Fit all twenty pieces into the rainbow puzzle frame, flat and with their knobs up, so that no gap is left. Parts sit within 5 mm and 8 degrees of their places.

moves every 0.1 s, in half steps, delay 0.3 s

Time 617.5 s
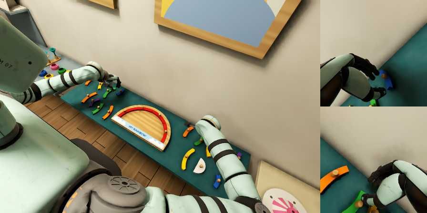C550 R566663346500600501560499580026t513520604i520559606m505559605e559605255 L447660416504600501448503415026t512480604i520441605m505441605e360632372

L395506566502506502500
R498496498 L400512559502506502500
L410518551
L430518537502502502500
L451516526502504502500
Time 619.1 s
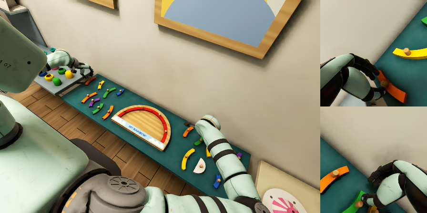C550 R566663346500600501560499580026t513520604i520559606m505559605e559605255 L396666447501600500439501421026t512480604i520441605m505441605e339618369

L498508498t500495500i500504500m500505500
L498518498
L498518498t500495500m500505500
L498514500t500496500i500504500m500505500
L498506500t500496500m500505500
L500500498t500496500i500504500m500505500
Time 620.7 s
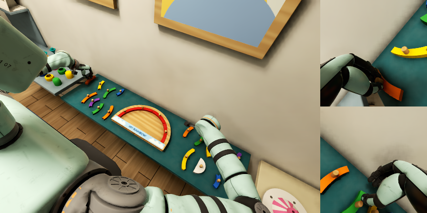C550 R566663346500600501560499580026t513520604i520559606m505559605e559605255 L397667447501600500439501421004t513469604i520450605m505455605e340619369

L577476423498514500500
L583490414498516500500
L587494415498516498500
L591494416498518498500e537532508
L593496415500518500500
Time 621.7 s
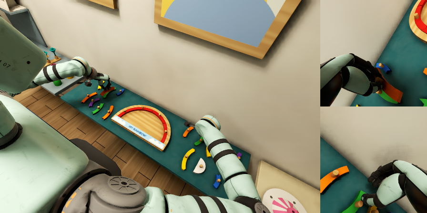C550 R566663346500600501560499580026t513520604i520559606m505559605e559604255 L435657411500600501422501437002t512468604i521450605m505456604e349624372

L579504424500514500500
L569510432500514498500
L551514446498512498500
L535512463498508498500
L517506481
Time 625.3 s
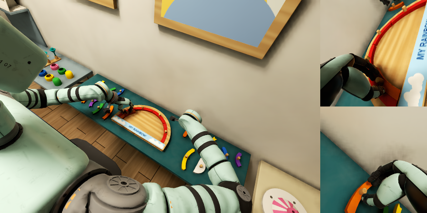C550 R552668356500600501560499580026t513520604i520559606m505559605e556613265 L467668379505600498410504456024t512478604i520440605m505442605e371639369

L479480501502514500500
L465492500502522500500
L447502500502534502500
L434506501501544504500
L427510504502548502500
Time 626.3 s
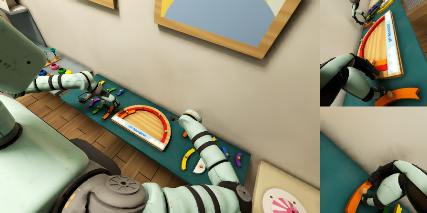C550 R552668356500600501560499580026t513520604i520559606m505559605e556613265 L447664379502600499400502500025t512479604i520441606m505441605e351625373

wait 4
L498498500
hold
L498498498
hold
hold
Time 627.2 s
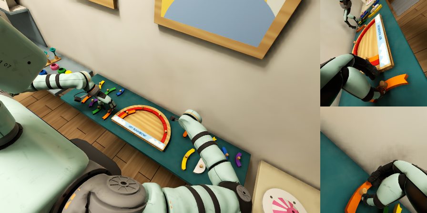C550 R552668356500600501560499580026t513520604i520559606m505559605e556613265 L441667380501600499401501513025t512479604i520441606m505441605e347623372

R498506498t500502500i500497500m500497500
R497514497t500505500i500494500m500495500
R497514497i500494500m500495500
R498512498t500504500i500494500m500495500
R500508498t500503500i500494500m500495500
R500504498t500503500i500494500m500495500
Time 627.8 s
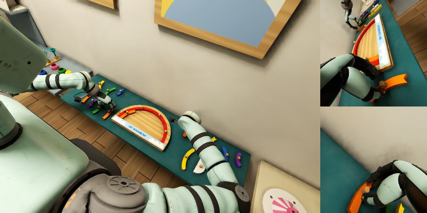C550 R551670356500600501560499580019t513523604i520555606m505555605e555614265 L441667380501600499401501513025t512479604i520441606m505441605e347623372

Rt500504500i500494500m500495500
Rt500504500i500493500m500495500
R498494498t499500500i500496499m500495499
R498492500t500501499m500499499
R498480498t501507498i499497498m500498498
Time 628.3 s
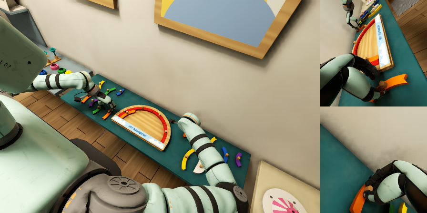C550 R551672356500600501560499580007t513528604i520547606m505548606e555615265 L441667380501600499401501513025t512479604i520441606m505441605e347623372

R499466496500498500500t501511497i499497499
R495454497500484500500m500497499
R488448497500468500500t501508498i498496499
R481452496500450500500i498495498m500496498
R477462493500432500500t501506498
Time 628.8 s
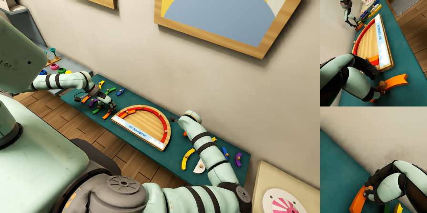C550 R551668355500600501559499580004t513529604i521545605m505547605e556613265 L441667380501600499401501513025t512479604i520441606m505441605e347623372

R473476494500420500500t501507498
R470490495500412502500
R468496495500408502500
R466496494500408502500
R466496494500408502500
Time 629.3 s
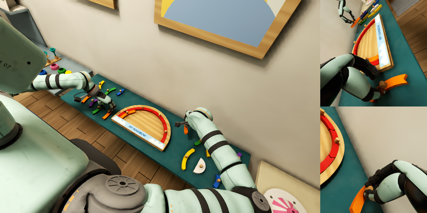C550 R546658354501600500510500599004t513529604i520545606m505547605e559603260 L441667380501600499401501513025t512479604i520441606m505441605e347623372

R466496494500408502500
R466498494500408502500
R464498494500408502500
R461498489500408500500
R459496482500408500500
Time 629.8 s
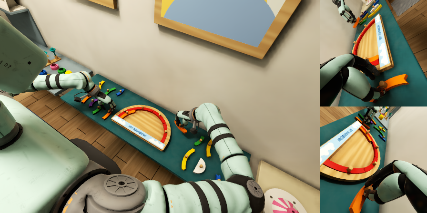C550 R538658354500600500430500571004t513529604i520544605m505547605e559604267 L441667380501600499401501513025t512479604i520441606m505441605e347623372

R455496473498408500500
R454500469498408500500
R456500476498408500500
R462498485498408500500
R471500500498406500500
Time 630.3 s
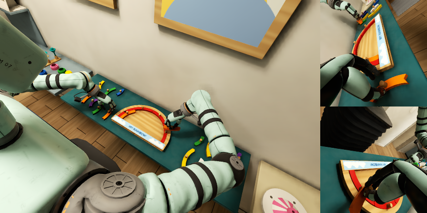C550 R526658350500600500401500483004t513529604i520544605m505547605e554606282 L441667380501600499401501513025t512479604i520441606m505441605e347623372

R477500511498408500500
R482504514500416498500
R485508513500426498500e463482553
R487512505500442498500e472482541
R488512499500460500500e480488524
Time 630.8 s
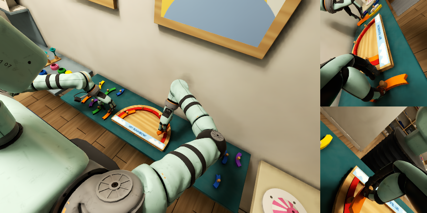C550 R517659349499600500450499414004t513529604i520544605m505547605e545603300 L441667380501600499401501513025t512479604i520441606m505441605e347623372

R493506496500478500500i499497499m500497499e489494514
hold
hold
hold
hold
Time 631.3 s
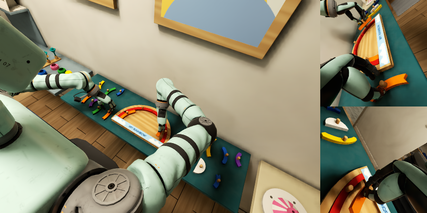C550 R514662350500600499488499401004t513529604i520545606m505547605e539600308 L441667380501600499401501513025t512479604i520441606m505441605e347623371

hold
R503498495
hold
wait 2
R500508498495490497500
R502520498493482496500
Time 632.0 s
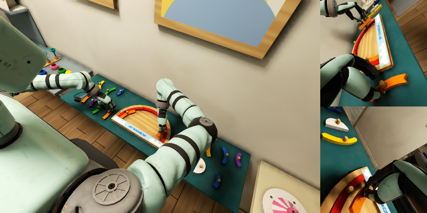C550 R514662350500600500488500401004t513529604i520545606m505547605e540600308 L441667380501600499401501513025t512479604i520441606m505441605e347623372

R502520500495486497500e482504516
R500516498e490502510
R500514498e493506503
R501512496
R504510491
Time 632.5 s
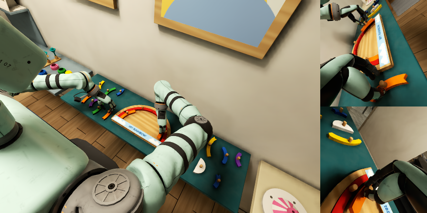C550 R515666350502600495497495400004t513529604i520545606m505547605e537601311 L441667380501600499401501513025t512479604i520441606m505441605e347623372

R507508487
R504504491
R501504494
hold
hold
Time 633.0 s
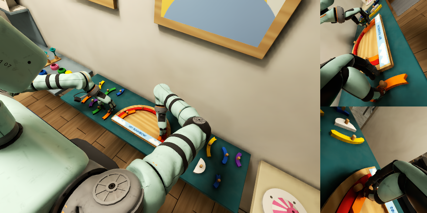C550 R516670349503600495497495400004t513529604i520545606m505547605e537603310 L441667380501600499401501513025t512479604i520441606m505441605e347623372

hold
Rt500506498i500498499 L502506498500502500500t500498500i500504500m500503500
R498498498t500502500i500499500m500499500 L505514497t500495500i500506500m500505500
Rt500499500i500501500m500501500 L503516497i500506500m500505500
Rt500499500i500501500m500502500 L498514498t500496500i500506500m500505500
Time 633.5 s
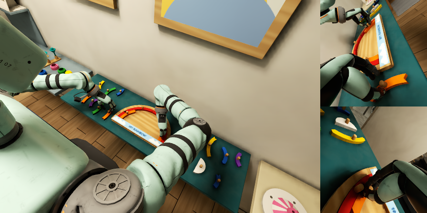C550 R516670349503600495497496400004t513529604i520544606m505547605e537603310 L441667380501600499401501513025t512479604i520441606m505441605e347623372

Rt500498500i500502500m500502500 L498508498t500497500i500506500m500505500
Rt500498500i500503500m500503500 L500502498t500497500i499506500m500505500
R501496496t500495500i499508500m500506500 Lt500496501i499507500m500505500
R501492496t500492500i499512500m500509500 Lt500496500i500507499m500505499
R500478498t500495500i500510500 L498494498t501500500i500503499m500506500
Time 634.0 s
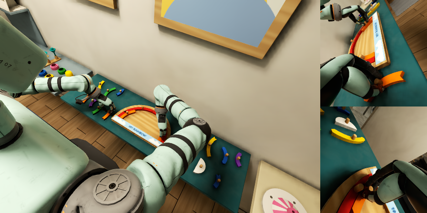C550 R516670349503600495497495400008t513527605i520546606m505548605e537603310 L442671380501600499401501513012t512474604i521450606m505448605e348625370

R502466498 L498492498t501496499i499503499m500502499
R505464497500504500500m500502500 L500480498t501490497i499503499m500502498
R509468496500510500500 L505464497500498500500
R518480494502520500500 L519454496500492500500t500492498m500502499
R527492488502532498500 L541452493500486500500
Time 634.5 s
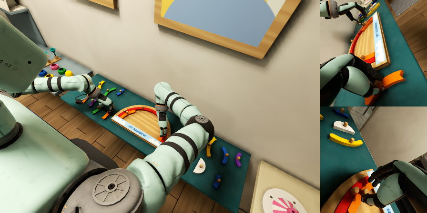C550 R516665349503600496497496400026t513520605i520559606m505558605e538600310 L441670380501600499401501513005t513473605i520456606m505454606e347625370

R537496472502550498500 L567454487500478500500t500494498
R545496457502564500500 L586460483500470500500m500504498e584524525
R554498451502574500500 L602474482500464500500e607536518
R562496453502582498500 L613488483500460500500t501494498i499504498e623538508
R571496459502586498500 L615494481502458500500t501493498m499504498
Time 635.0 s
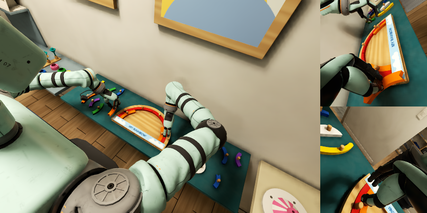C550 R523662345502600497464498407026t513520605i520559606m505559605e544597304 L453659378501600499400501499004t512470604i521456606m506452606e355623376

R577496468502586500500 L612496478502458498500t501492498i498504499m499505498
R582498482502586500500 L610498478502458498500
R588502491502586498500 L609500482502458498500
R598504504502586498500 L602508482500462498500
R602508513504586499500 L592514484500466498500
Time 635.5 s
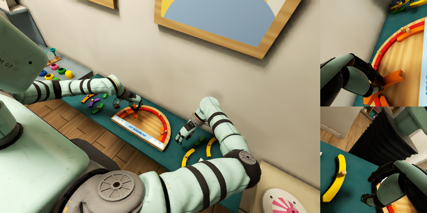C550 R541662335501600497412499453026t513520605i520559606m505559605e557596280 L481657374500600499406500465003t513470604i521456605m505452605e388632378

R595512516504578499500e497530487 L571514487502474498500
R583514513502568498500e491542494 L547512492502482498500
R559516503500554498500e494538492 L521506497500490498500
R534516495500538498500
R515508495502520498500
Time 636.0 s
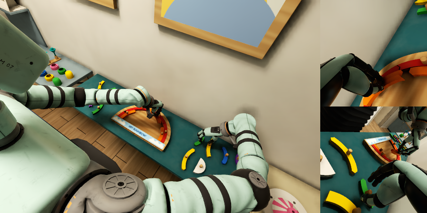C550 R571665336499600499408499538026t513520605i520559606m505559605e559599269 L510660370500600500424500435003t513470605i520456606m505453605e417632368

R502500498
R496498499500500498500
hold
hold
hold
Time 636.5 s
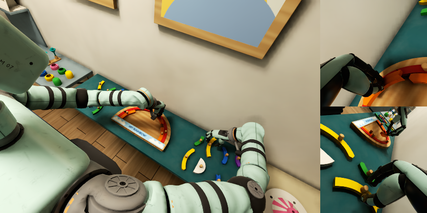C550 R578668336499600500420499560026t513520605i520559606m505559605e559604266 L512661370501600500426501433003t513470605i520456606m505453605e421632366

hold
R494496501
R491494502 L496496501
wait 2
L498500500500502498500
L502510498499514494500
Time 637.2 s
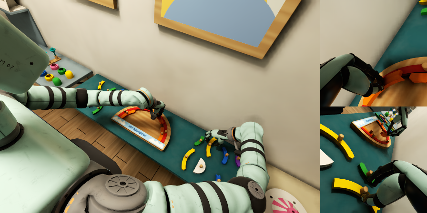C550 R578668336499600500420500560026t513520605i520559606m505559605e559604266 L511661370501600500426501433003t513470605i520456606m505453605e420632366

L505520497496524489500
L502520500498516491500
L498516502499506496500
L496514499
L498514500t500492497
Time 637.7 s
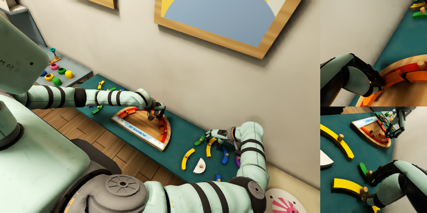C550 R578668336499600500420499560026t513520605i520559606m505559605e559604266 L513664370506600498419504442003t513470605i520456606m505453605e418632368

L503512497500504500500
L505508495500506500500
L503506497
L498504498500502500500
hold
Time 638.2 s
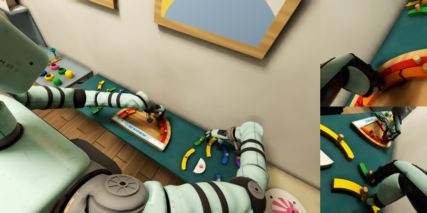C550 R578668336499600500420499560026t513520605i520559606m505559605e559604266 L513669370507600498417504444003t512470604i520456606m505452605e417633368

hold
L498498500t500494499i500502499m500503499
L498496500t500498500i500501500m500501500
Lt500501500i500499500m500499500
Li500499500m500499500
Lt500502500i500498500m500498500
L497496497t500502500i500497500m500497500
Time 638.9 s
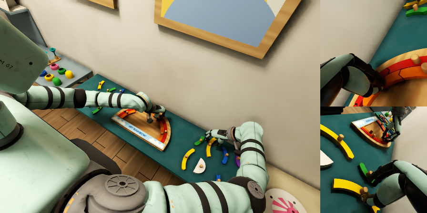C550 R578668336499600500420499560026t513520605i520559606m505559605e559604266 L514669369506600498416504445004t512471605i520456606m505453605e417633367

L497494497t500505500i500490500m500494500
L498490500t500508500i500483500m500491500
L496478499t501506500i500486500
L496468499t501503500i501491500
L493462503
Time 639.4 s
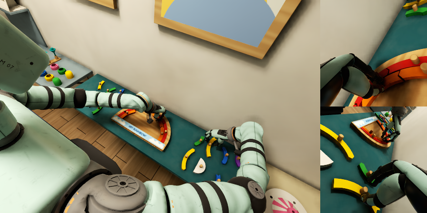C550 R578668336499600500420499560026t513520605i520559606m505559605e559604266 L514669369506600498416504446008t512474605i519457606m505449605e417633367

L487464503500498500500i500499499
L472480508500496500500i500500499
L456494514500496500500e466504515
L433498524500492500500e446508521
L411498531500490502500
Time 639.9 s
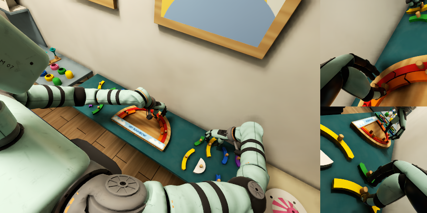C550 R578668336499600500420499560026t513520605i520559606m505559605e559604266 L513663370507600498416504445026t513480605i520441606m505441605e417632369

L397498538500490502500
L390498543499488504500
L385500544499486504500
L386498542501486504500
L384498541501486504500
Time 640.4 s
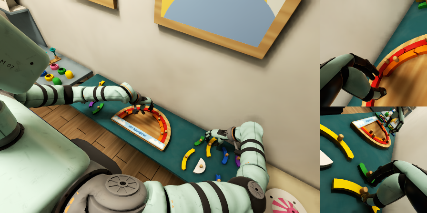C550 R578668336499600500420499560026t513520605i520559606m505559605e559604266 L496661376507600498420504440026t513480605i520441605m505441605e399635374

L382498543500488502500
L381498545500488502500e388464497
L383498543499486504500
L384498541499486504500
L382498539502486502500
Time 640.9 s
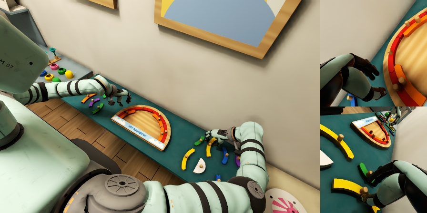C550 R578668336499600500420499560026t513520605i520559606m505559605e559604266 L461661389505600499429503430026t513480605i520441605m505441605e369633374

L382500541502486502500
L384504541499488504500
L395510540502488502500
L408514534502488502500
L429516525500492502500
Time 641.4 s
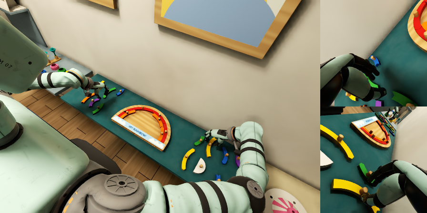C550 R578668336499600500420499560026t513520605i520559606m505559605e559604266 L429661401503600500439502421026t513480605i520441605m505441605e339619368

L449516515500494502500
L472508508
hold
L500498498502500500500
hold
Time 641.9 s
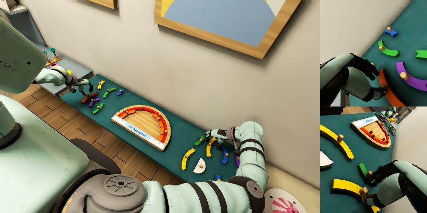C550 R577668336499600500420499560026t513520605i520559606m505559605e559604266 L407665409502600500445501416026t513480605i520441605m505441605e326607360

hold
L498496498
hold
L500502498t500494500i500504500m501505500
L500512498
L500518498t500495500i500504500m500506500
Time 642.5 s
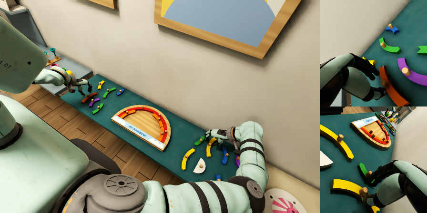C550 R577668336500600500420500560026t513520605i520559606m505559605e559604266 L405666409501600501446501416026t513480605i520441605m505441605e325607360

L498518500t500495500i500504500m500506500
L498512500t500495500i500504500m500506500
L498506498t500495500i500504500m500506500
Lt500495500i500504500m500506500
Lt500495499i500504500m500506499
